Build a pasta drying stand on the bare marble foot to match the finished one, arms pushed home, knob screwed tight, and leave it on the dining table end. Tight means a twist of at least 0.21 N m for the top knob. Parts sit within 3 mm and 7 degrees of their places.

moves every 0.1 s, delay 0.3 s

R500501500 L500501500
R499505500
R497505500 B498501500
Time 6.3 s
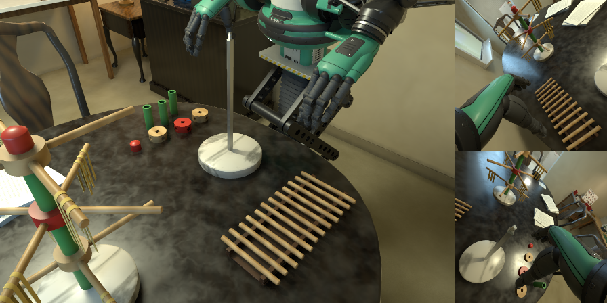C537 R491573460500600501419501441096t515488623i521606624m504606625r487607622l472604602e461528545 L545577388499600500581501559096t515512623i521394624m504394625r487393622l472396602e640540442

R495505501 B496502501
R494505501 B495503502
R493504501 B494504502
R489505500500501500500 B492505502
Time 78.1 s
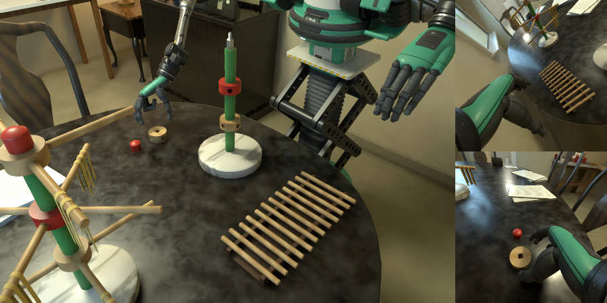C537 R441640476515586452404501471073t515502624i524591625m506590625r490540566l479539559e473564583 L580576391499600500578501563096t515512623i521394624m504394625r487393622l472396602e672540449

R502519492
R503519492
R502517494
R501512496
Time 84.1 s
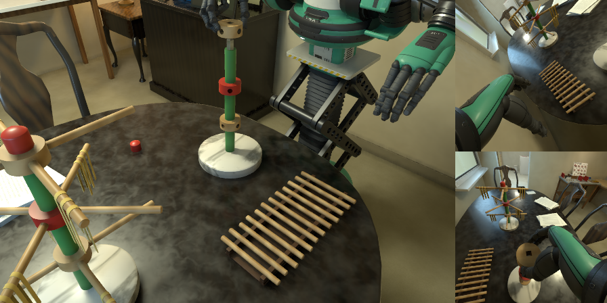C537 R502557445517586452405500468052t514512624i523578626m506579625r490543556l478542551e485523556 L580576391499600500578501563096t515512623i521394624m504394625r487393622l472396602e672540449

R500517500
R501517500
hold
hold
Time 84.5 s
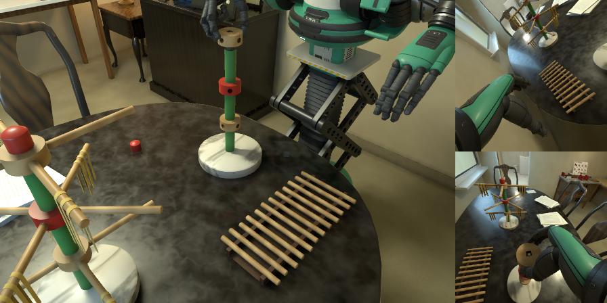C537 R501561445517586451405500468052t515512624i523578626m506579625r490543556l478542551e484525556 L581576391499600499578501563096t515512623i521394624m504394625r487393622l472396602e672540449

R500508499
hold
Rt500514499i499492499m500493499
Rt500505500i500497500m500498500
R500507500t500499500i500501500m500501500
Ri500502500m500502500
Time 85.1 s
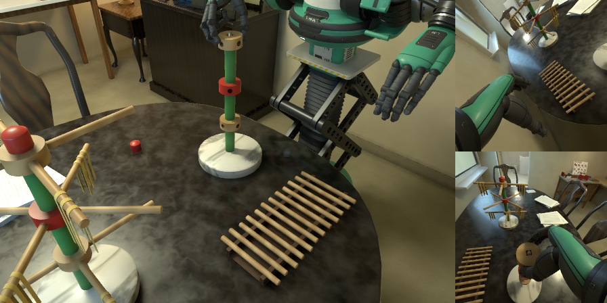C537 R501564445516586451405500468052t515512624i524579626m506578625r490543556l478542551e484525556 L581576391499600499578501563096t515512623i521394624m504394625r487393622l472396602e672540449

Rt500499500i500502500m500502500
Rt500498500i500503500m500502500
Rt500495500i500507500m500506500r500499501l500499501
Rt500492500i500510500m500510500r500499502l500500503
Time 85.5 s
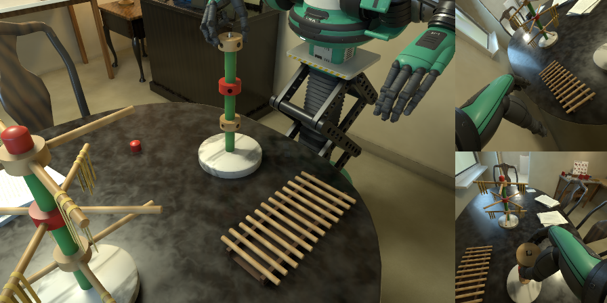C537 R501565445517586452405500468056t515510624i524580626m506580625r490543556l478542551e484526556 L580576391499600500578501563096t515512623i521394624m504394625r487393622l472396602e672540449

Rt500495500r500498506l501498505
R499499503r500499504l500499503
R498492507t500502500m500499500r500499507l501498506
R497486511t500508500i500495500m500492500
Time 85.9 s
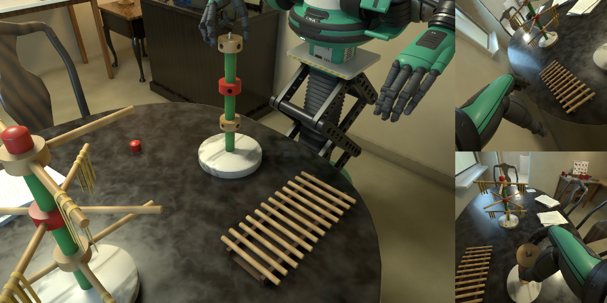C537 R501565445517586452405500468070t515504624i524589626m506589625r490542558l478541553e484526556 L580576391499600500578501563096t515512623i521394624m504394625r487393622l472396602e672540449

R495484513t500512500i500490500m500488500e500492514
R488491515501498500500i500490500m500494500e498495517
R479502516503497501500t500504500i500497500m500495500
R469516517505495502500t500502500i500496500
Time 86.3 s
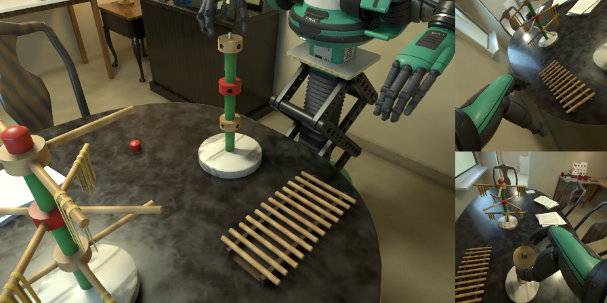C537 R500559448517586452405500468064t515508624i524588626m506586625r490541565l479539560e483525559 L580576391499600500578501563096t515512623i521394624m504394625r487393622l472396602e672540449

R460526517506493502500t500502500i500498500m500497500l500500499
R457534516507492502500t500499500i500499500m500499500
R458540513507492503500t500499500i500499500e491518516
R461544508507492504500t500501500e493517509
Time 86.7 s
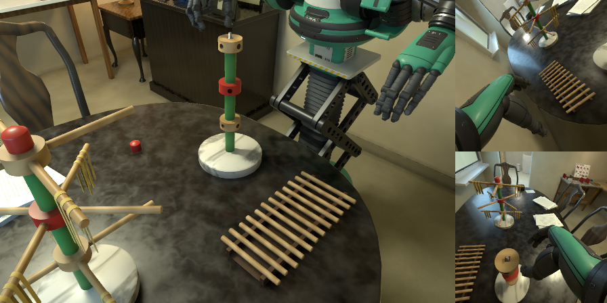C537 R493558454517588456407500464051t515514624i524581626m506579625r490541566l479539560e481525567 L581576391499600500578501563096t515512623i521394624m504394625r487393622l472396602e673540449

R464547503506492504500t500501500l500500501e494517502
R467551499506492504500
R469552497506492504500
R471553496506492504500
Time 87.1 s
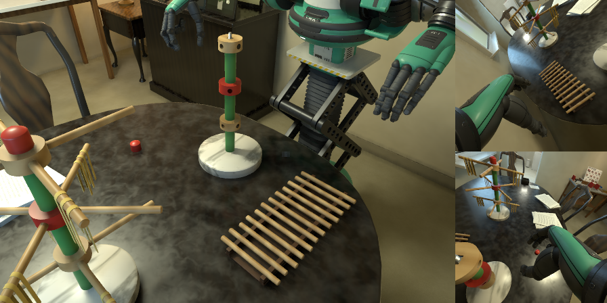C537 R473575460518593468413500451049t515515624i524579626m506578625r490541566l479539559e477533574 L580576391499600499578501563096t515512623i521394624m504394625r487393622l472396602e672540449

R472553494506492504500
R473554493506492505500e499516482
R473553493506492505500
R471552494505493505500
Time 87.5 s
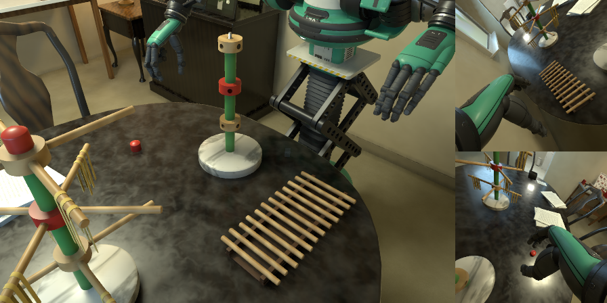C537 R460595459516596479419500441048t515515624i524579626m506578625r490541566l478539560e475542571 L580576391499600499578501563096t515512623i521394624m504394625r487393622l472396602e673540449

R469552495505493505500
R467550496505492506500
R466548497505492506500
R469544498504493506500
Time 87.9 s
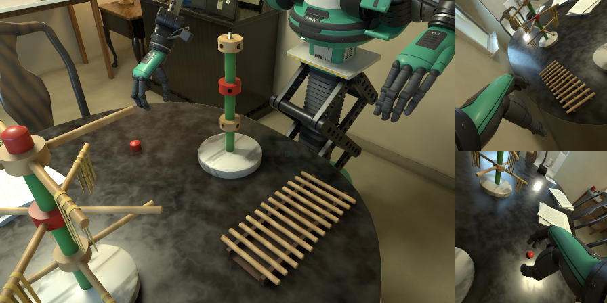C537 R447615457512599489426501432048t515515624i524579626m506578625r490541566l478539560e474550563 L581576391499600499578501563096t515512623i521394624m504394625r487393622l472396602e672540449

R474539498503494505500
R481531498502495504500
R487524498501497503500
R493516498501498502500
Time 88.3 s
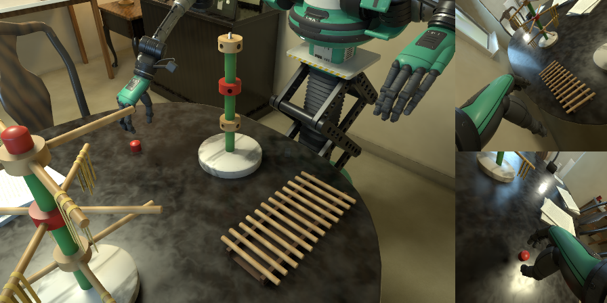C537 R433633456505600497435501424048t515515624i524579626m506578625r490541566l478539560e476562554 L580576391499600499578501563096t515512623i521394624m504394625r487393622l472396602e672540449

R497510498
R499505499500500501500
hold
hold
